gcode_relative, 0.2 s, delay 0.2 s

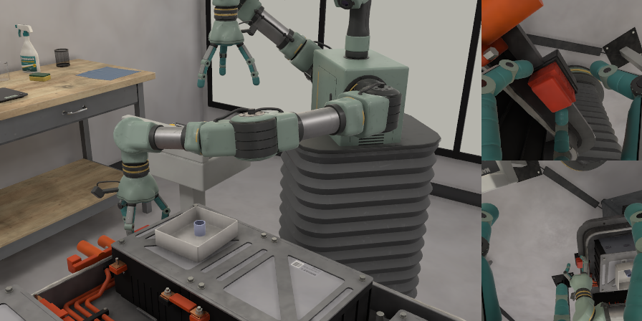R 383 9 357, 0 0 -100, 0 100 0, 142, tips 0 -82 147, 71 41 147, -71 41 147. L 623 241 51, 0 0 -100, 64 -77 0, 73, tips 0 44 147, 39 -22 147, -39 -22 147. Camera 566 1371 681, -15 -91 -38, -99 16 0

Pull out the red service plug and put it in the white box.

T2 G91 G1 X0.0 Y0.0 Z0.0 A0.0 B0.0 C0.0 S69.5
T2 M100 (thumb) 0.0 -1.8 -0.5
T2 M100 (index) -2.8 1.7 -0.5
T2 M100 (middle) 2.9 1.4 -0.4
